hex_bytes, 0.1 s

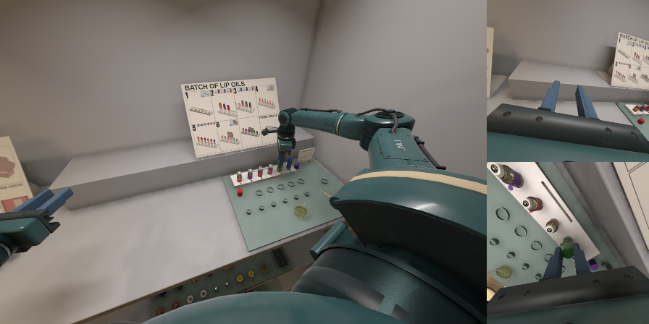R 170 448 587, 0 100 0, 10 0 100, 21. L -435 291 251, -12 14 98, 99 0 13, 32. Base. Head -37 38. Camera 535, 0 61 79, 100 0 0

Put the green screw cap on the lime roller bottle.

7FE8068017FF7FCAC8E2E800800800800800800B61800800800800800
